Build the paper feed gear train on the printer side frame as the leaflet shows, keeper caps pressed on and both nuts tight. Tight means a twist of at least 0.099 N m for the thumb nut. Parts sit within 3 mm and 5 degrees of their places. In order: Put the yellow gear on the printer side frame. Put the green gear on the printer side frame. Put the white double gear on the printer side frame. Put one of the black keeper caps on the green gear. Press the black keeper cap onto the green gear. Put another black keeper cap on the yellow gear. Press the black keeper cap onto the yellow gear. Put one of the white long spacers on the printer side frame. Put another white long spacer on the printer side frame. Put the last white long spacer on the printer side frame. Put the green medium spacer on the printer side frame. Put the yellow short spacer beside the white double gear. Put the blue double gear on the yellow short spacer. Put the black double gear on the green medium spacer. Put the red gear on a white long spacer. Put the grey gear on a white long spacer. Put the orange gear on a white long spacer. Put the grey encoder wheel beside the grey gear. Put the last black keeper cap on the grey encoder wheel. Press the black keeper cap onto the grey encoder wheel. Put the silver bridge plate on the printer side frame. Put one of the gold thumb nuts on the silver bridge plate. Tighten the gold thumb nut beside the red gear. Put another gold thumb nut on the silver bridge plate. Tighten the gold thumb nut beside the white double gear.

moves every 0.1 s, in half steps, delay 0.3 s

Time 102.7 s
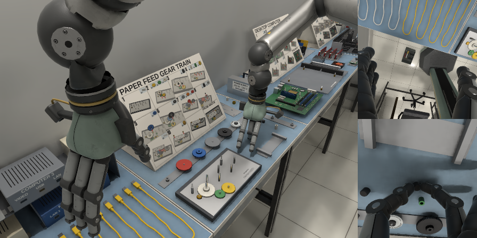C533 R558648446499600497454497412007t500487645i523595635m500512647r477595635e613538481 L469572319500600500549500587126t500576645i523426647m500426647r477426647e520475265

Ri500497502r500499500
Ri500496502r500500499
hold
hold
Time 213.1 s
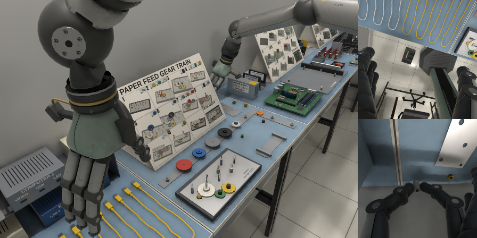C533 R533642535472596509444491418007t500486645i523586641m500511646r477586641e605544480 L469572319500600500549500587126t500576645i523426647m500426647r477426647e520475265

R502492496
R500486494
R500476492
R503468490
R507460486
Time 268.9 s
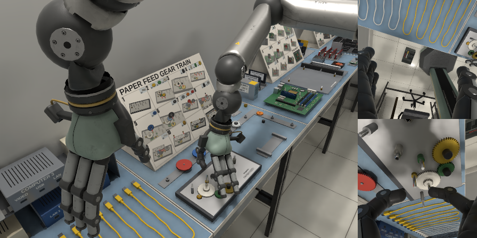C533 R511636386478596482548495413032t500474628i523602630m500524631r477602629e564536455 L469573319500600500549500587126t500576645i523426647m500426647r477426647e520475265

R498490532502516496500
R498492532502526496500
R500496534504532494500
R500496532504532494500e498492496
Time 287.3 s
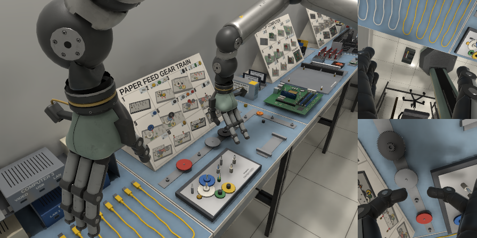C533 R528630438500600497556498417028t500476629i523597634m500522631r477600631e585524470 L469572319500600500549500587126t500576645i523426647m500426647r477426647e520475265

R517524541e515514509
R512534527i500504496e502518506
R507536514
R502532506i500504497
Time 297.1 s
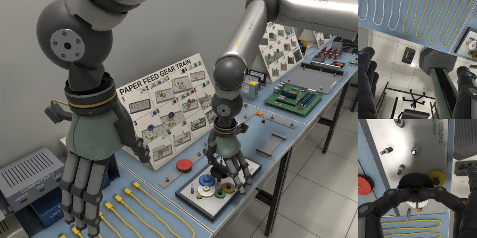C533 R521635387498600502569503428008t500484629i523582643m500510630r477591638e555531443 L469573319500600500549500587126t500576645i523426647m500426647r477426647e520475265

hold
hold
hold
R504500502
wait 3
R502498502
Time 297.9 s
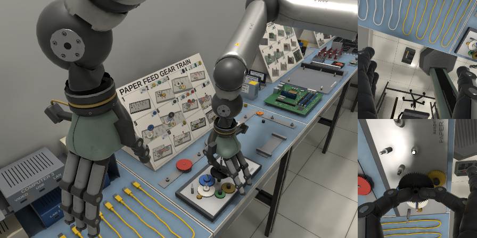C533 R521636388498600502569503428008t500484629i523582643m500510630r477591638e555532443 L468573319500600500549500587126t500576645i523426647m500426647r477426647e520475265

R500498502
R500500502
hold
R502502502
R502502502
R502502502
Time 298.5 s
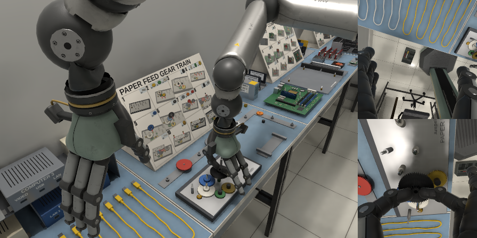C533 R521636388498600502569503428008t500484629i523582643m500510630r477591638e555532443 L469573319500600500549500587126t500576645i523426647m500426647r477426647e520475265

hold
R504502500
hold
R502502500
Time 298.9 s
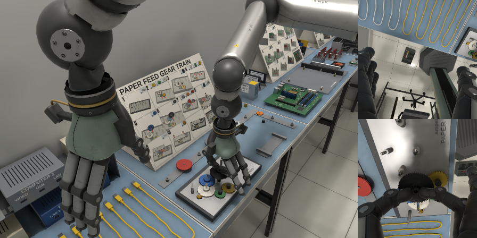C533 R520636388498600502569503428008t500484629i523582643m500510630r477591638e555532444 L468573319500600500549500587126t500576645i523426647m500426647r477426647e520475265

R502504500
R502506500
R502504500
R502504500
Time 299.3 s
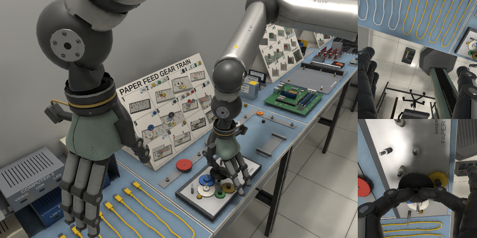C533 R520637388498600502569503428008t500484629i523582643m500510630r477591638e555533443 L469573319500600500549500587126t500576645i523426647m500426647r477426647e520475265

R504504502
R504504502
R502504502
R502506502
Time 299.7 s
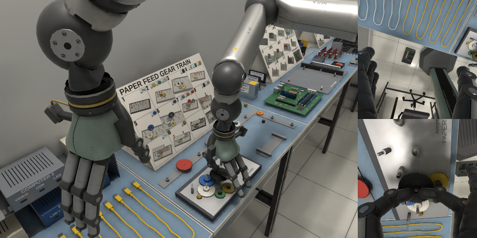C533 R520638388498600502569503428008t500484629i523582643m500510630r477591638e555534443 L468573319500600500549500587126t500576645i523426647m500426647r477426647e520475265

R502506502
R502504502
R502504502
hold
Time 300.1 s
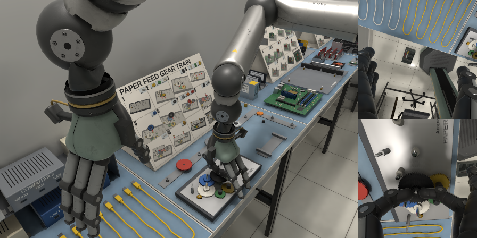C533 R520640388498600502569503428008t500484629i523582643m500510630r477591638e554534443 L469573319500600500549500587126t500576645i523426647m500426647r477426647e520475265

R502502502
hold
hold
R502500502
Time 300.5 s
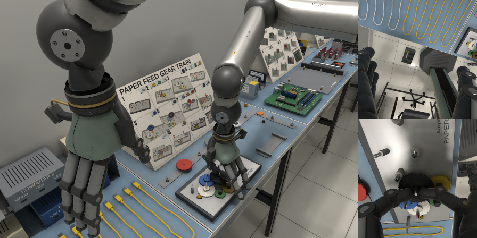C533 R520641388498600502569503428009t500485629i523582643m500511630r477591638e554535443 L469573319500600500549500587126t500576645i523426647m500426647r477426647e520475265

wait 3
Rt500501499m500497499
Rt500499500m500499500
Rm500501500
hold
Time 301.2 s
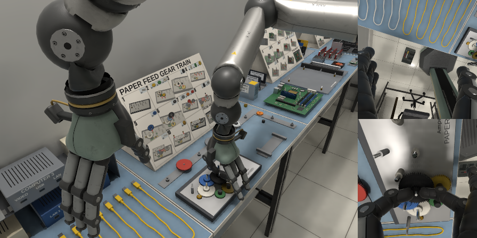C533 R520641388498600502569503428009t500485629i523582643m500511630r477591638e554535443 L469573319500600500549500587126t500576645i523426647m500426647r477426647e520475266

Rt500498500m500502500
Rt500498500
Rt500495500i500503499m500506500r500501499
Rt500496500i500511493r500506495
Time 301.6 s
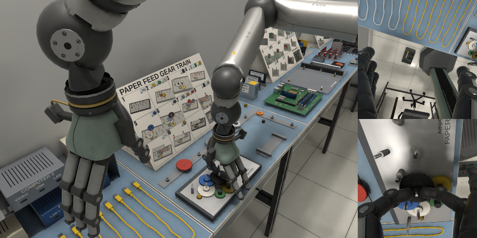C533 R520641388498600502569503428010t500484629i523582643m500512631r477591638e554535443 L468573319500600500549500587126t500576645i523426647m500426647r477426647e520475266

Ri500513492m500505500r500508494
Rt500499500i500514490r500509493
Ri500510492r500506495
Rr500504497
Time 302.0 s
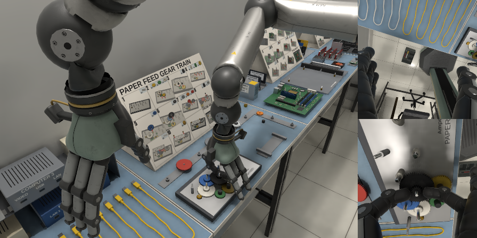C533 R520641388498600502569503428020t500480629i523590639m500517631r477595635e554535443 L469573319500600500549500587126t500576645i523426647m500426647r477426647e520475265

Ri500504496
Ri500502498
hold
R504494500r500501499
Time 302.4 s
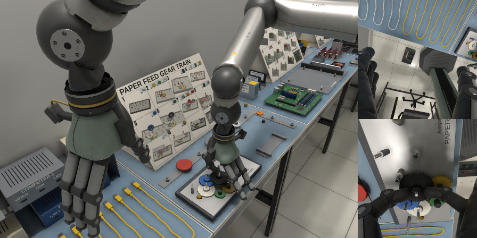C533 R520641388498600502569503428021t500480629i523597634m500518631r477601631e554535443 L468573319500600500549500587126t500576645i523426647m500426647r477426647e520475265

R504490500i500504497
R502484500i500505496
R502478502e500480496
R502472502i500504496e502476498
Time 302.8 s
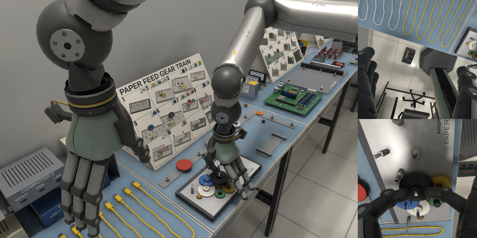C533 R521640388498600502569503428021t500480629i523595636m500518631r477602629e554535443 L468573319500600500549500587126t500576645i523426647m500426647r477426647e520475265

R500470502500504500500i500504496
R498468504500512500500
R493472508498518498500
R489478515498522498500
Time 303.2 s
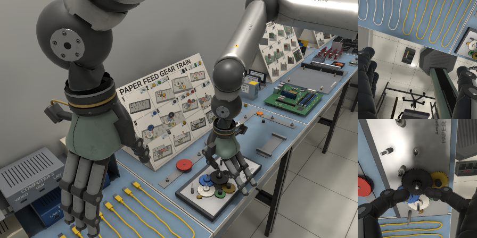C533 R520635388498600502568503427021t500480629i523599633m500518631r477603629e555531443 L469573319500600500549500587126t500576645i523426647m500426647r477426647e520475265

R485482517498524498500
R485488515498520498500e502488502
R489492511498514498500e500484496
R492496506500508500500e500484494 L504498500
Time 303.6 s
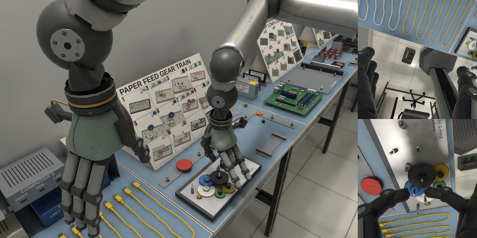C533 R518630391499600501556501417021t500480629i523599633m500518631r477603629e556529445 L469573319500600500549500587126t500576645i523426647m500426647r477426647e520475265

R498498504e500490494
Re500494498
hold
hold
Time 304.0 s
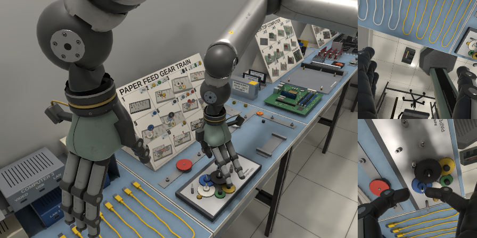C533 R515629392500600501550500414021t500480629i523599633m500518631r477603629e556526444 L469573319500600500549500587126t500576645i523426647m500426647r477426647e520475265

hold
Rt500498502m500502502
Rt500487512m500514511
Rt500469518m500534517
Rt500455515m500543514
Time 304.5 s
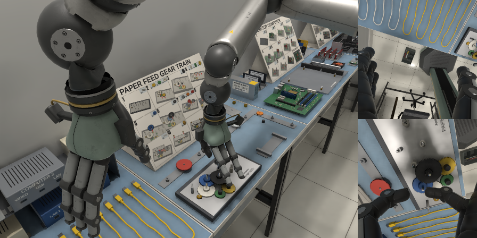C533 R515629392500600501550501414021t500480629i523599633m500518631r477603629e557525444 L469573319500600500549500587126t500576645i523426647m500426647r477426647e520475265

Rt500456506m500538506
Rt500473500
Rt500484497m500514498
Rt500493498
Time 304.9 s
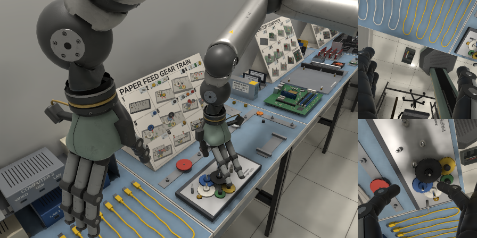C533 R515629392500600501550501414074t500455646i523599633m500547647r477603629e557525444 L469573319500600500549500587126t500576645i523426647m500426647r477426647e520475265

hold
hold
Rt500503500m500496500
R500498502500502500500t500507500m500493500
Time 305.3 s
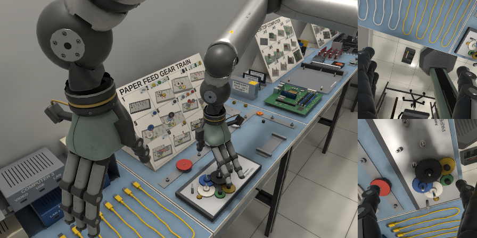C533 R515629392500600501550501414126t500427645i523599633m500572647r477603629e557525444 L469573319500600500549500587126t500576645i523426647m500426647r477426647e520475265

R496498506t500510500m500490500
R495498508500504500500t500511500m500490500
R493500508500510500500t500509500m500489500
R491500511498514500500t500508500m500489500
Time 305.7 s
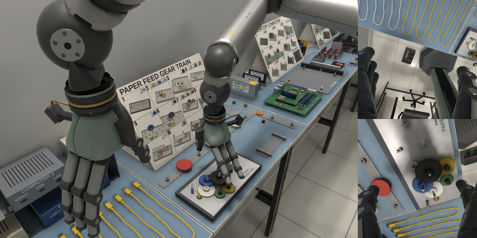C533 R515629392500600501550501413124t500428645i523599633m500569647r477603629e557525444 L469573319500600500549500587126t500576645i523426647m500426647r477426647e520475265

R489498511498520500500t500506500m500489500
R485496513500526500500t500506500m500489500
R483496513500528500500t500506499m500489499
R485498513500530502500t500507499m500496500
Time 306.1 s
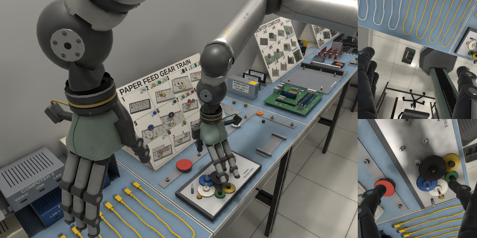C533 R513629394500600500544500410100t500439646i523599633m500557647r477603629e557526445 L469573319500600500549500587126t500576645i523426647m500426647r477426647e520475265

R485500515500532502500t500508499m500496500
R483500517500534500500t500509500m500497500
R481498517498534500500t500503500m500499500
R481498517498534500500t500504500i500503497m500489499r500498502
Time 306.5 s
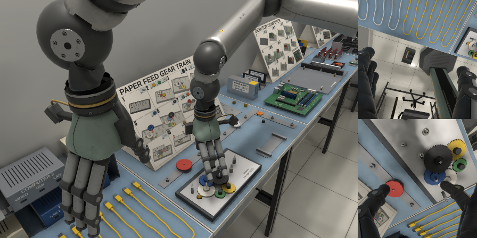C533 R509629397500600500525500403081t500446645i523599633m500545646r477603629e557527445 L469573319500600500549500587126t500576645i523426647m500426647r477426647e520475265

R483498519500534500500t500498500i500504496m500499500r500500499
R483500517500534500500t500502500r500500499e496502494
R483500515500532500500t500504500r500501499e496494492
R483502515500532502500t500506500i500504497m500493500r500500501e495490490
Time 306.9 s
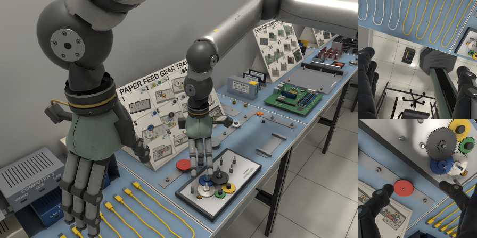C533 R504629401500600499496499400070t500452645i523598633m500539646r477602630e557530446 L469573319500600500549500587126t500576645i523426647m500426647r477426647e520475265

R483504515498534502500t500513499i500501499m500480497r500498502e496498494
R483506517498534500500t500501500i500504496m500501500r500499501
R483510517500534500500t500501500
R485512515500532500500t500496500
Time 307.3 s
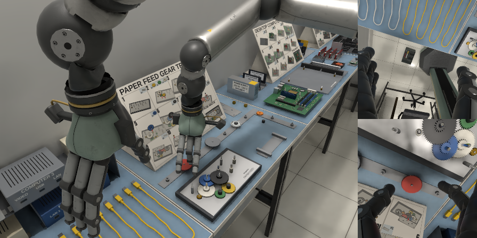C533 R500630404500600499475499403068t500454645i523598633m500541647r477603628e556529444 L469573319500600500549500587126t500576645i523426647m500426647r477426647e520475265

R487514513500528502500m500506500r500504496
R491518511500522502500
R497522508500514500500t500499500
R498522506
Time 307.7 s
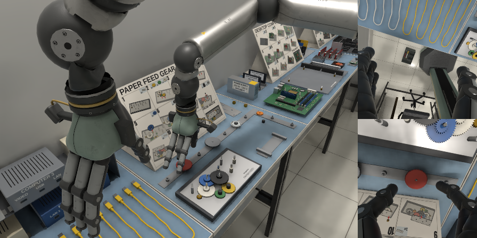C533 R496632408500600498449498414065t500458645i523602629m500540647r477599632e555533444 L468573319500600500549500587126t500576645i523426647m500426647r477426647e520475265

R498522502
R500520502500500502500
R500516502
R500514502
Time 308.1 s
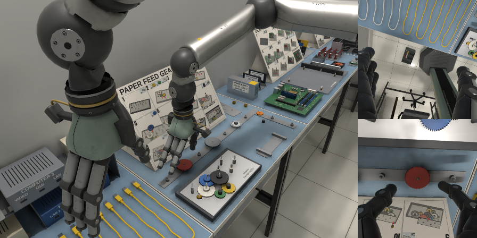C533 R494636409500600498441498419067t500456645i523602629m500542646r477599632e554536443 L469573319500600500549500587126t500576645i523426647m500426647r477426647e520475265

R502512500
R502508502
R502504502
R502502502
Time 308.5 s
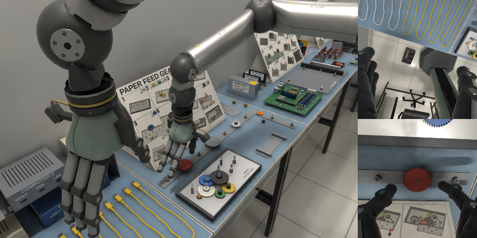C533 R494641409499600498441498419067t500456645i523602629m500542646r477599632e554539443 L469573319500600500549500587126t500576645i523426647m500426647r477426647e520475265

hold
hold
hold
hold
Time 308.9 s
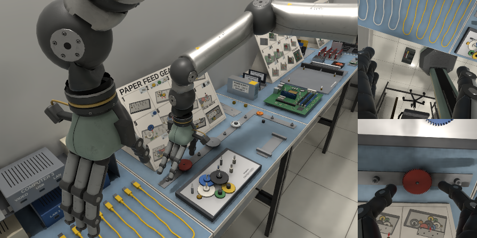C533 R494642409499600498441498419067t500456645i523602629m500542646r477599632e554539443 L469573319500600500549500587126t500576645i523426647m500426647r477426647e520475265

R502500500
R502502500
R502506500
R500508502
R502508500
R502510500
R502510500
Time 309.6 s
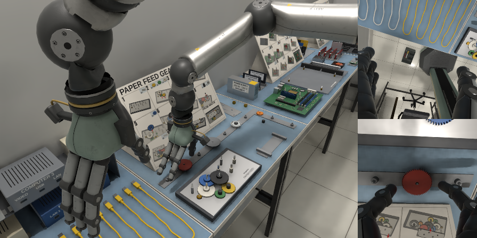C533 R493643409499600498441498419067t500456645i523602629m500542646r477599632e554540442 L469573319500600500549500587126t500576645i523426647m500426647r477426647e520475265

R502510502
R504508500
R504506500
R502504500
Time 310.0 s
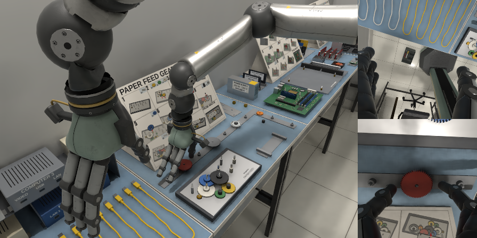C533 R493645409499600498441498419067t500456645i523602629m500542646r477599632e553541442 L469573319500600500549500587126t500576645i523426647m500426647r477426647e520475265

R502502502
hold
hold
hold
